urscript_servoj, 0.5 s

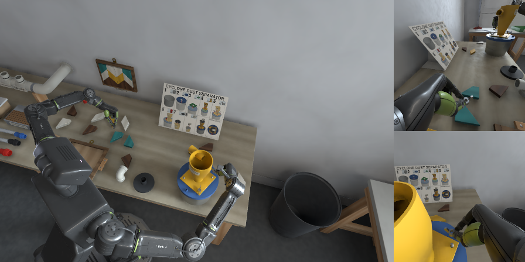R joints 64 45 -40 69 90 -72 13, 609 -256 213, -13 57 -81, 98 19 -2, 0, tips 16 39 125, 17 52 126, 6 45 62, -10 43 56, -22 42 51. L joints 59 86 -72 82 141 -66 -38, 399 419 127, -26 -51 -82, -88 47 -1, 0, tips 16 -40 124, 16 -53 125, 7 -45 62, -10 -43 56, -22 -42 51. Torso joints 402. Base. Camera 71 -547 1314, 46 40 -80, 73 -68 7
servoj([1.1156, 0.7854, -0.6918, 1.2114, 1.5747, -1.2518, 0.2283]) # right
rq_move(255) # right
set_thumb([0.016, 0.039, 0.125]) # right
set_index([0.017, 0.052, 0.126]) # right
set_middle([0.006, 0.045, 0.062]) # right
set_ring([-0.010, 0.043, 0.056]) # right
set_little([-0.022, 0.042, 0.051]) # right
servoj([1.0250, 1.5042, -1.2485, 1.4332, 2.4557, -1.1453, -0.6593]) # left
rq_move(255) # left
set_thumb([0.016, -0.040, 0.124]) # left
set_index([0.016, -0.053, 0.125]) # left
set_middle([0.007, -0.045, 0.062]) # left
set_ring([-0.010, -0.043, 0.056]) # left
set_little([-0.022, -0.042, 0.051]) # left
set_torso([0.402])
set_base([0.000, 0.000, 0.0000])

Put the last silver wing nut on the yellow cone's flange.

servoj([1.0892, 0.8010, -0.6777, 1.2289, 1.5925, -1.2437, 0.2117]) # right
set_thumb([0.020, 0.062, 0.115]) # right
set_index([0.021, 0.031, 0.117]) # right
set_middle([0.006, 0.044, 0.063]) # right
set_ring([-0.011, 0.044, 0.055]) # right
rq_move(253) # left
set_thumb([0.019, -0.060, 0.116]) # left
set_index([0.020, -0.033, 0.116]) # left
set_middle([0.007, -0.045, 0.063]) # left
set_little([-0.021, -0.042, 0.050]) # left
set_base([0.000, 0.000, -0.0002])
